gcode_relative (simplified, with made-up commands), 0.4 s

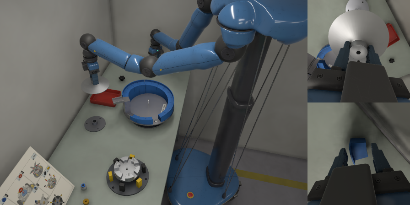R 319 -616 36, 0 0 -100, -78 -62 0, 56. L 661 -42 308, 0 0 -100, 40 -92 1, 40. Base. Camera 398 1058 1159, -3 -73 -68, -100 3 2

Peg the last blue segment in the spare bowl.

T1 G91 G1 X0.3 Y-0.4 Z-5.0 A0.0 B0.0 C0.0 S16.4
T2 G91 G1 X0.0 Y0.0 Z0.0 A0.0 B0.0 C0.0 S0.0
